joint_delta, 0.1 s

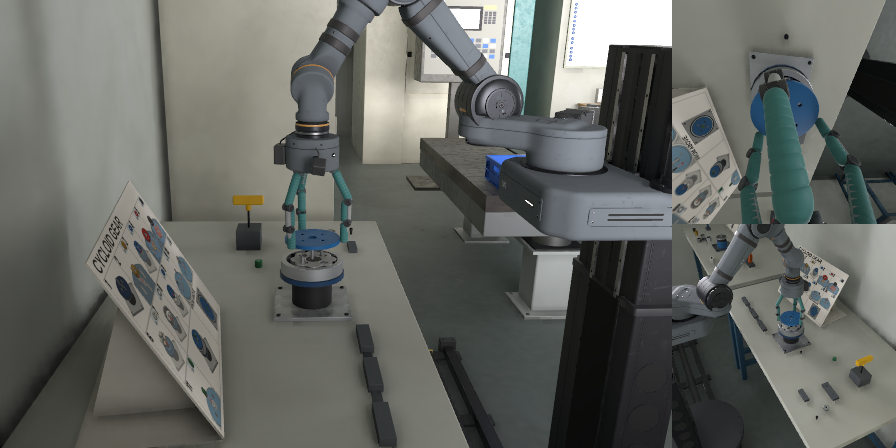R joints 41 -49 34 114 -10 38 40, 519 -57 144, -1 0 -100, -67 -74 0, 107. Torso joints 824. Base. Camera 559 1097 532, -7 -95 -30, -100 7 2

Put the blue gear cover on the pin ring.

R540448531481503485517491 T503
